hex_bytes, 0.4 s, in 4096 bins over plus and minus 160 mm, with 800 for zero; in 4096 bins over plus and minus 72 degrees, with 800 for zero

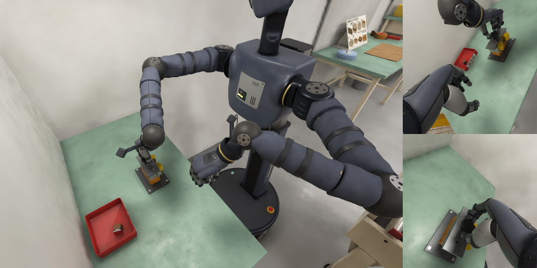R -228 615 526, 0 100 0, -59 0 81, 28, tips 16 26 124, 24 69 125, 5 68 125, -10 43 56, -22 42 51. L 3 535 373, 0 100 -1, 100 0 5, 22, tips 15 -21 124, 16 -73 125, 7 -43 74, -10 -40 66, -22 -39 59. Base. Camera 737, -1 68 74, 100 1 0

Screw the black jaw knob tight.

8008008008008008006AA7F275B80080389580080D8A68028067F78497F67FA82B800800800800800800C4D800800800800800800800800800800800800800800800800800800
